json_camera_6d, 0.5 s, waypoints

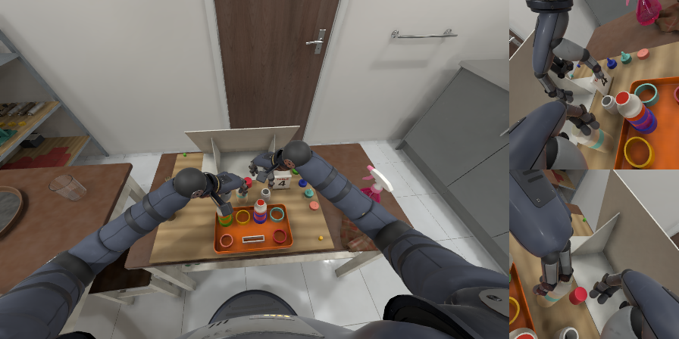R 27 33 663, 0 64 77, -65 -58 49, 64, tips 15 8 124, 24 86 125, 6 86 125, -10 40 66, -21 39 59. L -69 100 628, -1 62 78, -67 58 -46, 61, tips 15 -9 124, 24 -85 125, 6 -85 126, -10 -41 64, -21 -39 57. Base. Camera 701, 0 -64 -77
{"right": {"position": [0.027, 0.033, 0.663], "rotation": [-0.760, 0.502, -0.412, -0.650, -0.583, 0.487], "gripper": 0.064, "thumb": [0.015, 0.008, 0.124], "index": [0.024, 0.086, 0.125], "middle": [0.006, 0.086, 0.125], "ring": [-0.010, 0.040, 0.066], "little": [-0.021, 0.039, 0.059]}, "left": {"position": [-0.069, 0.100, 0.628], "rotation": [0.738, 0.532, -0.415, -0.674, 0.577, -0.461], "gripper": 0.061, "thumb": [0.015, -0.009, 0.124], "index": [0.024, -0.085, 0.125], "middle": [0.006, -0.085, 0.126], "ring": [-0.010, -0.041, 0.064], "little": [-0.021, -0.039, 0.057]}, "base": [0.000, 0.000, 0.000]}

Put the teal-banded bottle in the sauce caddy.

{"right": {"position": [-0.051, 0.030, 0.668], "rotation": [-0.705, 0.548, -0.451, -0.709, -0.545, 0.448], "gripper": 0.065, "thumb": [0.015, 0.007, 0.124], "index": [0.024, 0.087, 0.125], "middle": [0.006, 0.087, 0.125], "ring": [-0.010, 0.040, 0.066], "little": [-0.021, 0.039, 0.059]}, "left": {"position": [-0.192, 0.096, 0.626], "rotation": [0.778, 0.489, -0.395, -0.629, 0.600, -0.495], "gripper": 0.064, "thumb": [0.015, -0.007, 0.124], "index": [0.023, -0.086, 0.125], "middle": [0.006, -0.086, 0.126], "ring": [-0.010, -0.040, 0.065], "little": [-0.021, -0.039, 0.060]}, "base": [0.000, 0.000, 0.000]}
